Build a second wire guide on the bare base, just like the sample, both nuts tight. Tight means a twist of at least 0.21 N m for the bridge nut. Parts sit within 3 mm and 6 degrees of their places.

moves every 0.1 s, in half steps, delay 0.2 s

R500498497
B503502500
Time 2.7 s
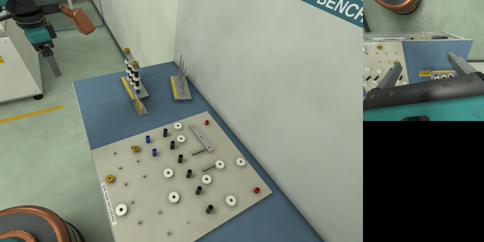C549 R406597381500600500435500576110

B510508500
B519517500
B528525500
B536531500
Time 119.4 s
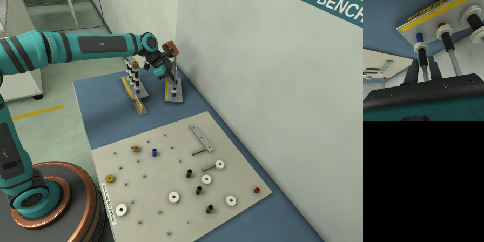C549 R509651438562578490516500599025

R500384500
R501368497
R502372490
R509390478500498500503
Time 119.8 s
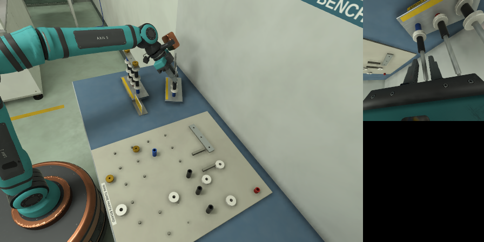C549 R509639438562578490516500599025

R523434451
R537476425500496500500
R550512399500494500500
R556530388499492498504
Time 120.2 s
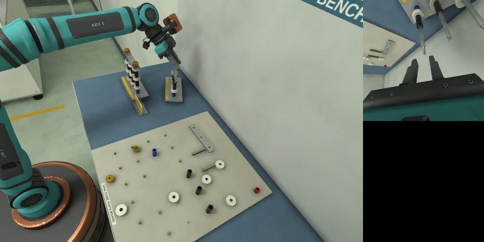C549 R510622435562578491515500599028

R558540381499492498500
R557544378499492498500
R558546377500492500500
R560544378500492500505
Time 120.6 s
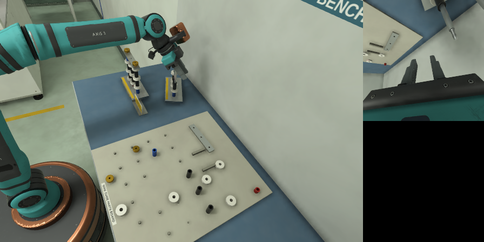C549 R520626417562578493511500599032

R560544377500492500500
R559544376500492500500
R559544378499492498500
R560544376499492498504
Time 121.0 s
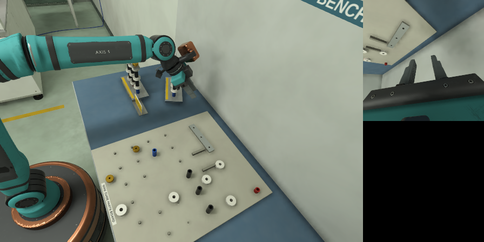C549 R529633400562578496507500600037

R559544378499492498500
R560544377
R560544378500494500500
R559546377500494500504
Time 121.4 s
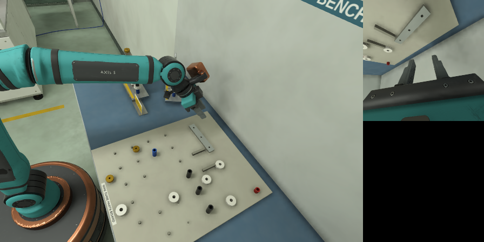C549 R539640380563578499502500600041

R556546381500492500500
R554550385499492498500
R550552393
R543552404498496499500
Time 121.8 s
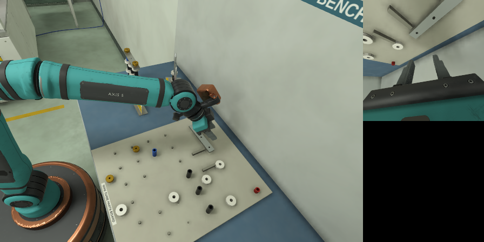C549 R548648361562578502498499600045

R533544426
R523534449
R510518473
hold
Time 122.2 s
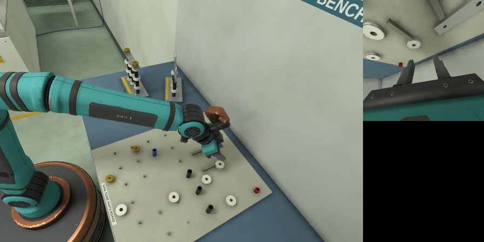C549 R557658344563578503495500600045

hold
hold
hold
hold
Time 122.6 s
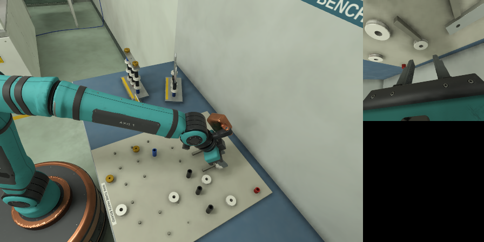C549 R558659342563578503495500600045

hold
R499496502
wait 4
R496504501
R496516501
R496534499
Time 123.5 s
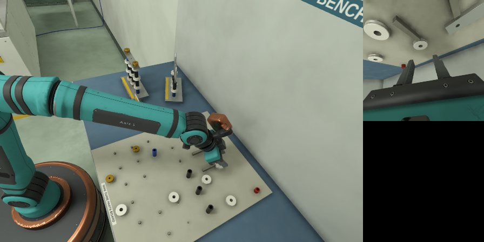C549 R558659342563578503495500600045

R498546499
R498546499
R498536499
R496522501
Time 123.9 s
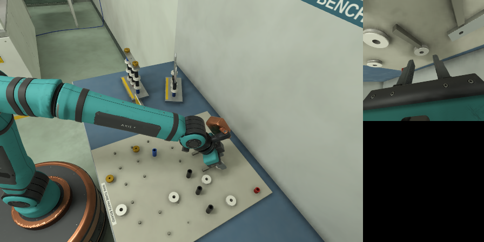C549 R558665342563578503495500600045

R496512501
R496506501
hold
hold
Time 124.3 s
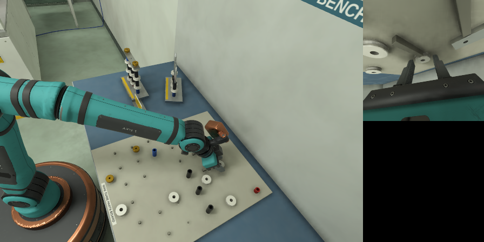C549 R558669342563578503495500600045

R498498500500500500460
R498496500500500500460
R498496500500500500461
hold
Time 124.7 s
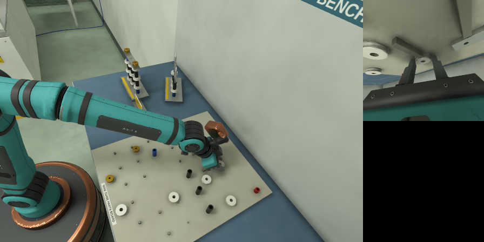C549 R558670342563578503495500600035

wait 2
R498484499
R496470501
R491446515
R482426533
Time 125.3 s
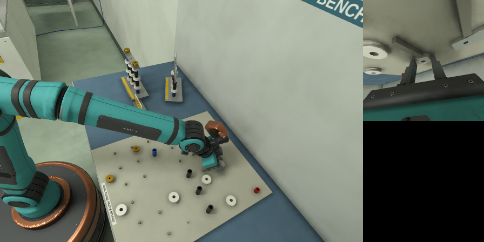C549 R558669342563578503495500600035

R469420564
R456424589
R449432610
R446434619
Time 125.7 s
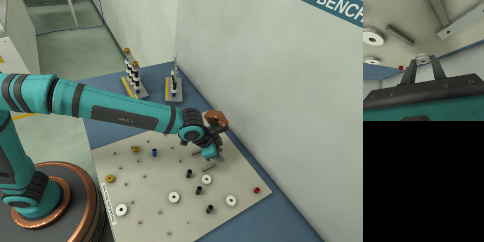C549 R554658350563578502496500600035

R444436620
R444436620
R444434620
R443436622
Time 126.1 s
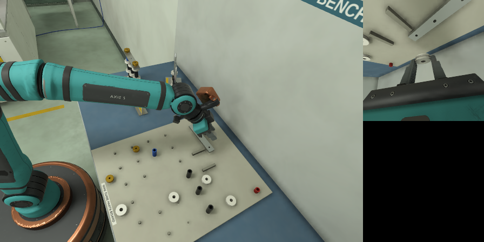C549 R547649366563578502496501600035

R443436622
R443436622
R442436620
R444438620
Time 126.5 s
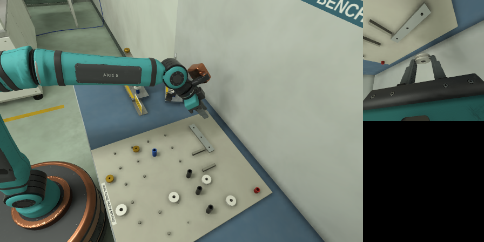C549 R537638388563578502496501600035

R445438622
R443438622
R443442622
R441448623
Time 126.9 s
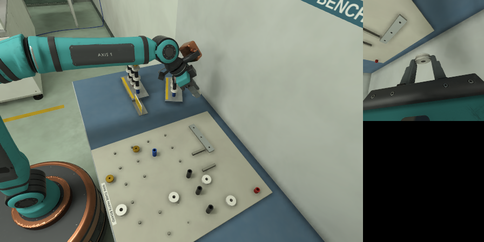C549 R530630405563578502496501600035

R441458625
R441468625
R443478624
R443488622
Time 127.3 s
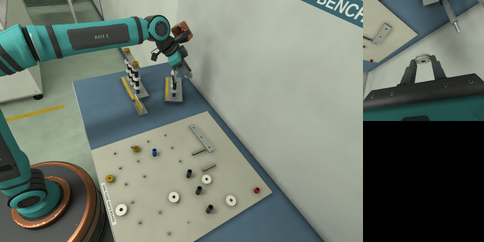C549 R520622427563578502496501600035

R445498615
R451506606
R461510582
R471510557
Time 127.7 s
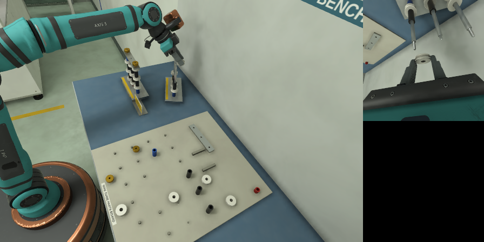C549 R512621444563578502496501600035

R483510531
hold
hold
hold
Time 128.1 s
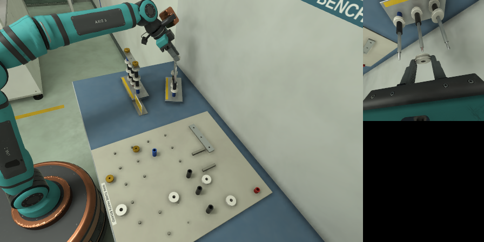C549 R508623454563578503495500600035

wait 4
R499498496
hold
hold
hold
R500496498
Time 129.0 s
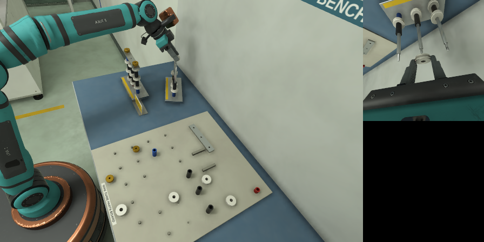C549 R508623453563578503495500600035

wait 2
R500506498
R498516499
R498528499
R498534499
R500530498
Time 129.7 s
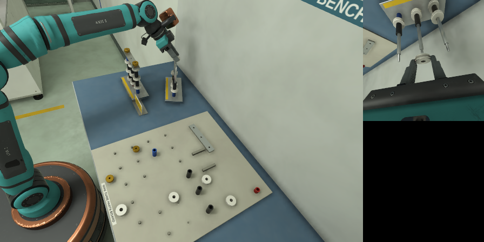C549 R508624453563578503495500600035

R500524498
R500514498
hold
hold
